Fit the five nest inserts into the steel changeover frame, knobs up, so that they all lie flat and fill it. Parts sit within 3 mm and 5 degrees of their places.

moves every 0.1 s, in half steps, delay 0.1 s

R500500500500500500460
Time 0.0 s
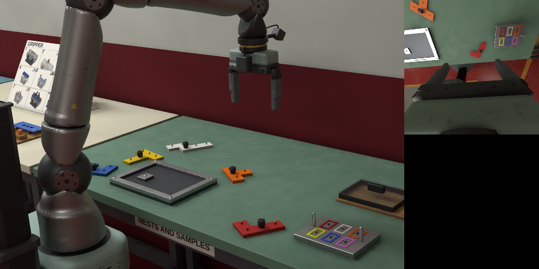C518 R524603609500600500573500431110e440532578

R501508497500498500460
R500522493500496500460
R500548486500494500461
R499578477500490500500
R500604467500484500500
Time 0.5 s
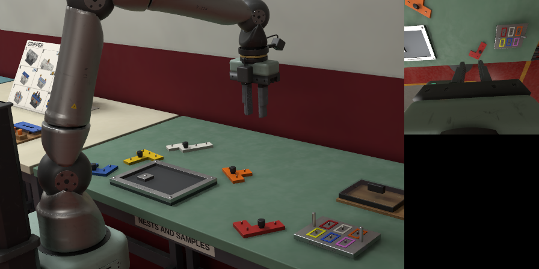C518 R524614606500600500576500435031e442532578

R500622460500482500500
R501628458500482500500
R499628462500482500500
R497620463500482500500
R498606465499484498500
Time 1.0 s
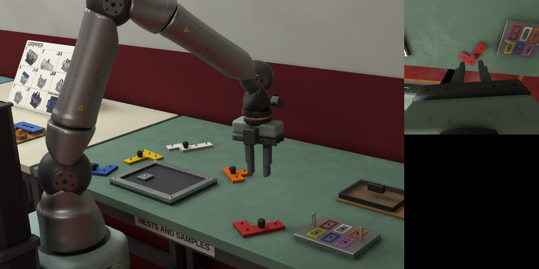C518 R524649595499600500586501450031e454537578

R500580474501488497500
R499550484502492499500
R501526490500496500500
hold
hold
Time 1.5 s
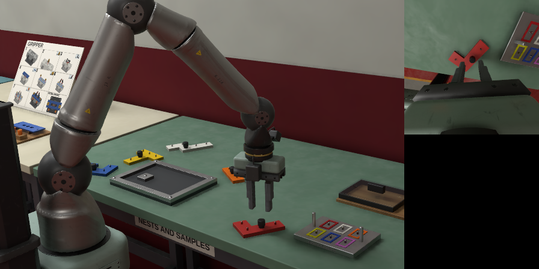C518 R524662591500600500590500456031e461540578

hold
R500502500
R501516497
R499532496
R499540496
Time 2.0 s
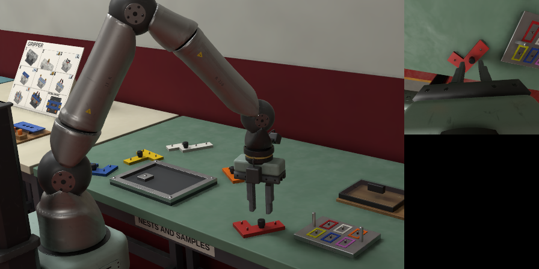C518 R524665590500600500590500456031e463541578

R501540497
R499532498500502500500
R500518500
R500508500
hold
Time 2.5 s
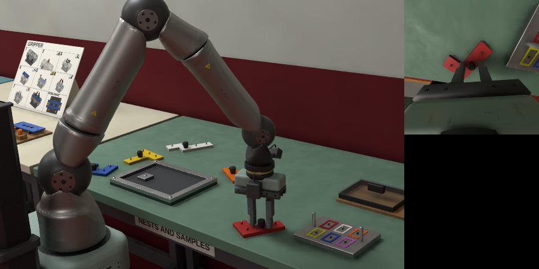C518 R524672590500600500589500455031e468544579

hold
R500498500500500500469
hold
hold
hold
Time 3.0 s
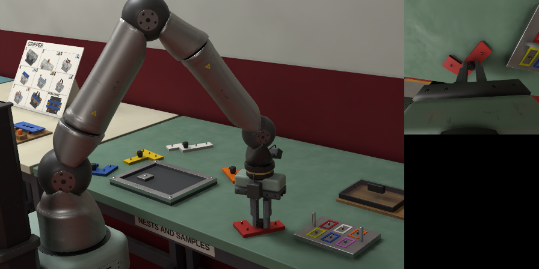C518 R524672590500600500589500455016e468544579

R500496500
R500480500
R500462500
R500452500
R501452502
R500470500
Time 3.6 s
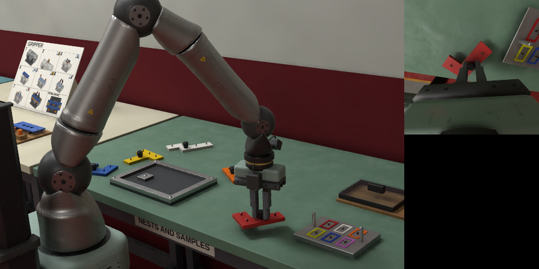C518 R524664590500600500589500455016e462540578

R500490500
hold
hold
R491492511500504500500
R478486522500510500500
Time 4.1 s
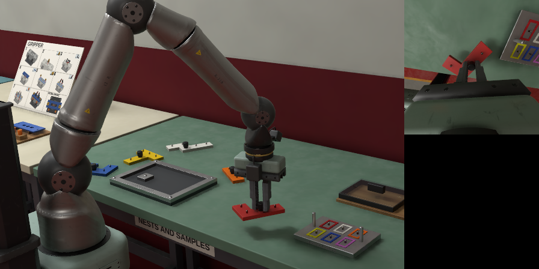C518 R524661591500600500589500454016e460539578

R457484540500518500500
R438486558500526500500
R423488575500532500500
R417490584500538500500
R413496586501540502500
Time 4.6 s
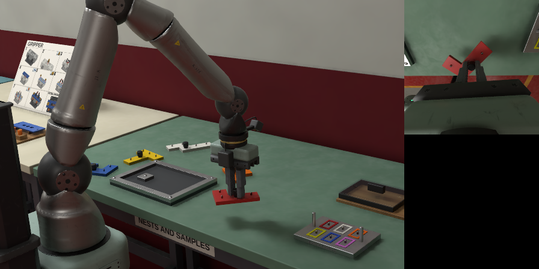C518 R506657608501600500573499432016e447534583

R412500587501540502500
R412500587501540502500
R410500588500540500500
R412500587500540500500
R413500586501538502500
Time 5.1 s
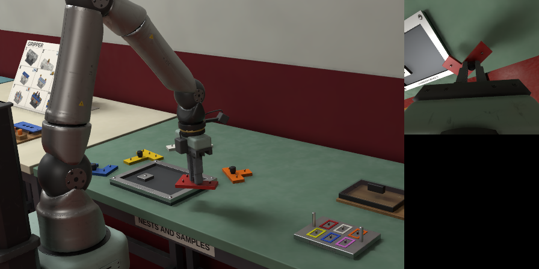C518 R481657633501600499542499409016e437533589

R413500586501540502500
R413500586501540502500
R420506579501536502500
R433514566501530502500
R454522547500522500500
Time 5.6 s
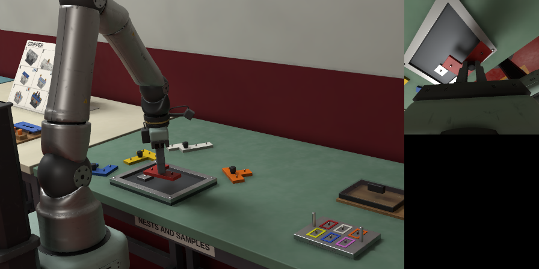C518 R459659655500600499509499400016e433534598

R473524528500514500500
R487522513
R496518505
R500512500
R501508497
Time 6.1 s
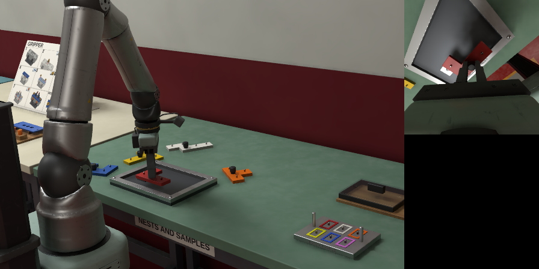C518 R455664659500600499503499400016e434536604

hold
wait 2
R500502500
R500506500
R500508500
R500510500
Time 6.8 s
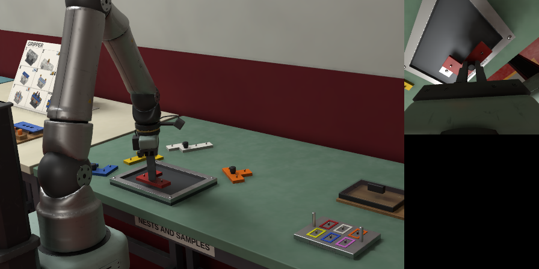C518 R455666658500600499503499400016e435537605

R500510500
R500508500
R499508498
R497510499
R497510499
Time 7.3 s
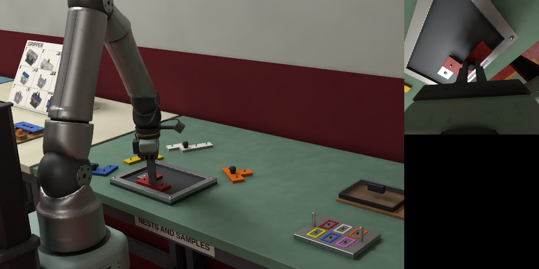C518 R455668658500600499503499400016e435538607

R497508499
R497506499
hold
R500502500500500500500
hold
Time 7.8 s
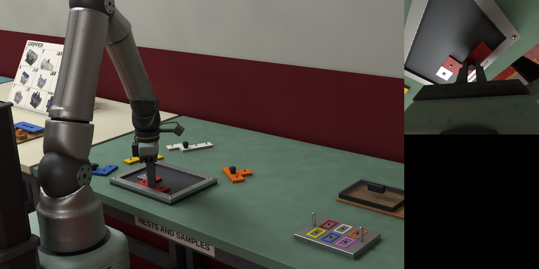C518 R454670658500600500503500400016e436538608

hold
R500500500
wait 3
R500500500500500500515
R500500500500500500514
hold
hold
R500492500
R500474500
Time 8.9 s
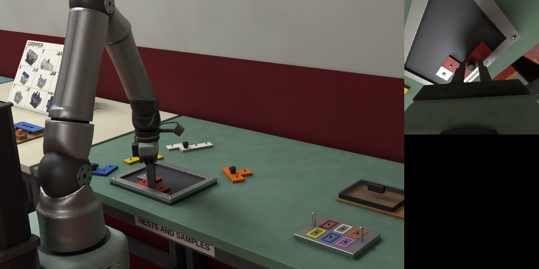C518 R454670658500600500503500400030e435538607

R495460503500498500500
R488454511500492500500
R475456524500482500500
R455466541500468500500
R437480556500458500500
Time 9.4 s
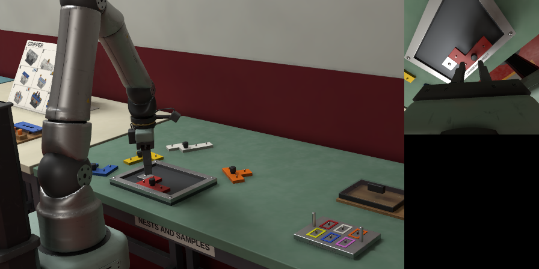C518 R450658662500600500513500401030e431535602

R422492571500450500500
R414500576500444500500
R412504577500442500500
R414508576500440500500
R417510577500442500500
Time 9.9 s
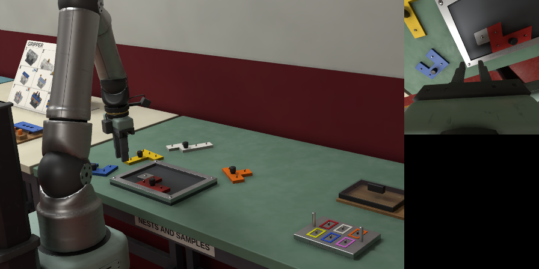C518 R427657682500600500560500420030e428540615

R419512573501444502500
R426514566501450502500
R440512554500460500500
R461510535500474500500
R477506520501486502500
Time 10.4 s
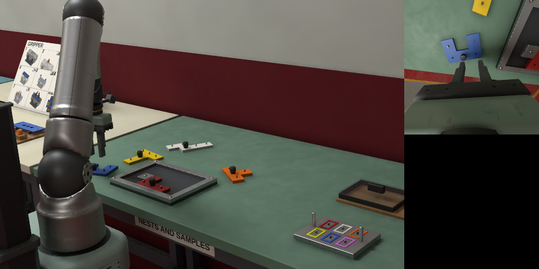C518 R407661699500600499590499456030e426549629

R494502509503494501500
hold
R500500500500500500500
hold
hold
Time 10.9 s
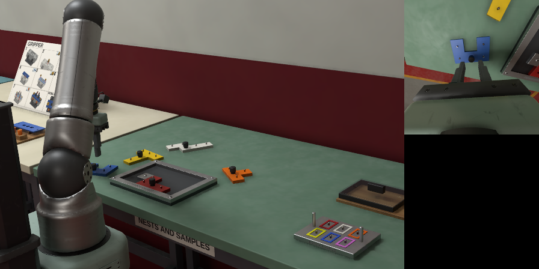C518 R406661701500600500592500460030e426550630

R501516497
R499534498
R501544502
R501542502
R500532500
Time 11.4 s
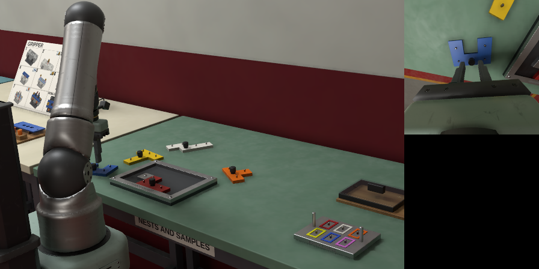C518 R406669701500600500592500460030e426553634

R498518501
hold
hold
R500500500500500500469
hold
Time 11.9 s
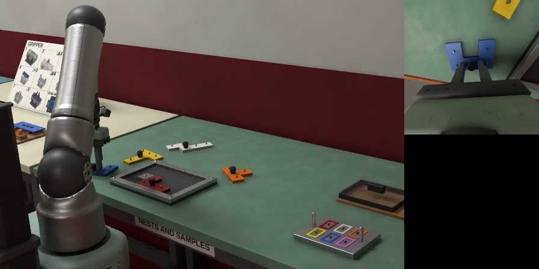C518 R406672701500600500592500460030e425554635

hold
hold
R500496500
R500480500
R501462502
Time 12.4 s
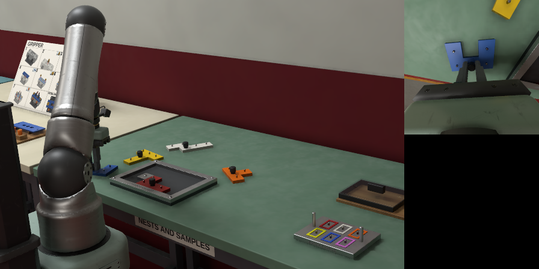C518 R406672701500600500592500460016e425554634

R500452500
R500450500
R500468500
R500490500
hold
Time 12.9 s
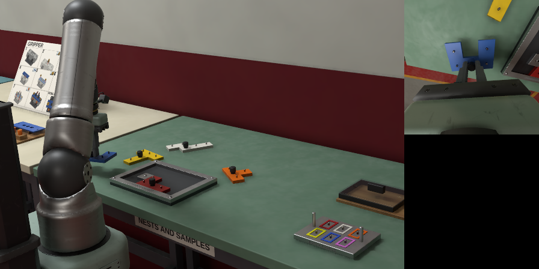C518 R406661701500600500592500460016e425550630

hold
R507492496500512500500
R516486492500526500500
R531482485500544500500
R543484478500564500500
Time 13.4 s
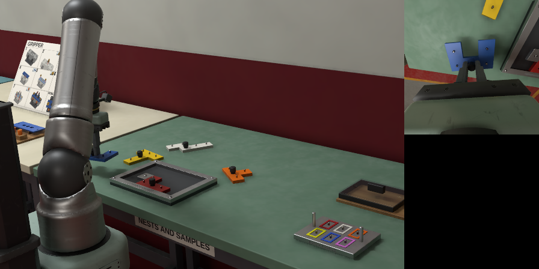C518 R408659700500600500585500447016e425548627

R553488472500584500500
R558492469500594500500
R561494469500596500500e504484473
R563498468500598500500
R564500467499598498500
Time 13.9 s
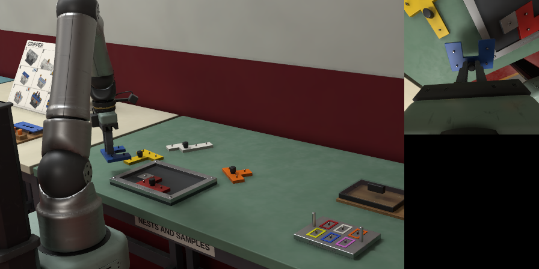C518 R424657692500600500517500401016e425543619

R560500467499596498500
R556506472500588500500
R548512475500574500500
R534520482500552500500
R519524490502532499500
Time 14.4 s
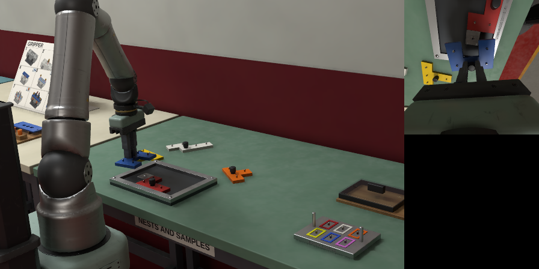C518 R440659684499600500439500420016e425541617

R508524494499514498500
R502518499
R500512500500500500500
R502508499
hold
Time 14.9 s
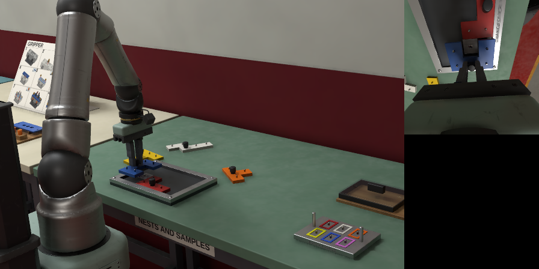C518 R441664683500600500432500427016e426543620

hold
hold
hold
R500504500
R500508500
R500510500
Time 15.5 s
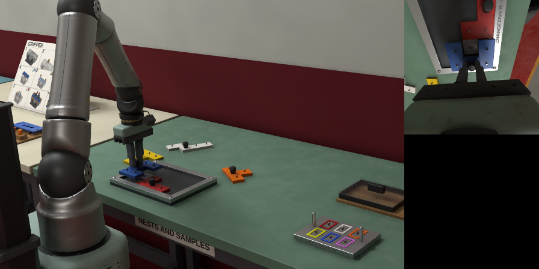C518 R441665683500600500432500427016e426543620

R500510500
R500510500
R500508500
R497508499
R497508499
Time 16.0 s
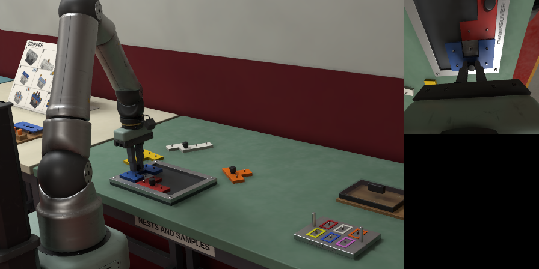C518 R441668683500600500432500427016e426544622

R497510499
R499508498
R499506498
hold
hold
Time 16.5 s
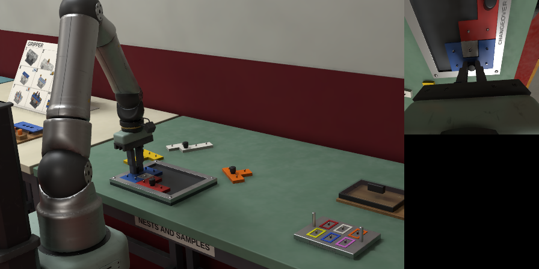C518 R441670683500600500432500427016e426545623

R497502499500500500515
R497502499500500500514
R500500500
hold
R500496500
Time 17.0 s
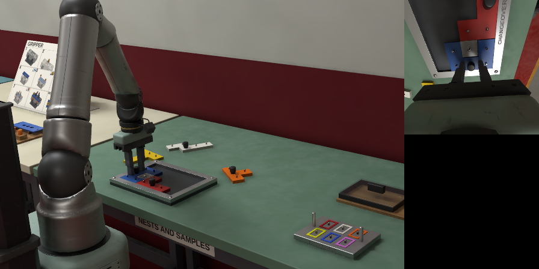C518 R441670683500600500432500427030e426545623

R500480500
R501460502
R507450510
R515452526
R529464548
